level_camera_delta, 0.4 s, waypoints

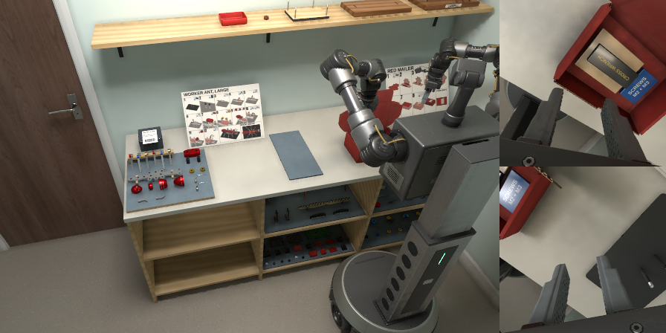R 898 987 1633, -9 100 -3, 43 7 90, 30. L 556 1011 1476, 7 100 1, 79 -6 60, 41. Base. Camera 2037, 0 66 75, 100 0 0

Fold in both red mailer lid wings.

R485498504499488500500 L485484499502530502496 B500500500
